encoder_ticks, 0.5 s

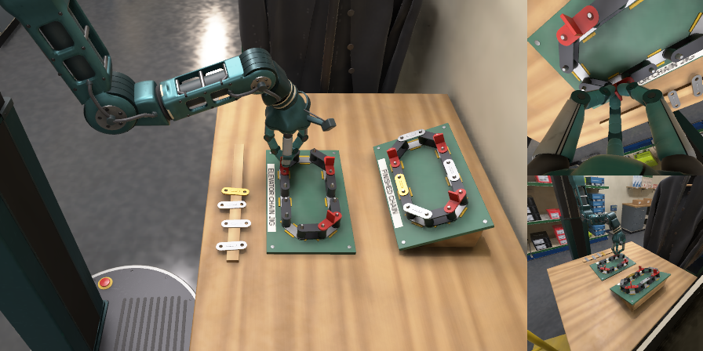R joints -8 9 97 11 -68 159, 487 69 62, 0 -4 -100, -89 -46 2, 1, tips 0 -7 152, 11 6 153, -6 4 152. Torso joints 805. Base. Camera 398 -681 752, 4 71 -70, 100 -5 1
1960,2146,3150,2176,1272,3859,1,0,-7,152,11,6,153,-6,4,152,805,0,0,2048

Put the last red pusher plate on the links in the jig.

1962,2147,3138,2178,1282,3854,0,0,4,146,-4,-2,144,6,-3,144,805,0,0,2048
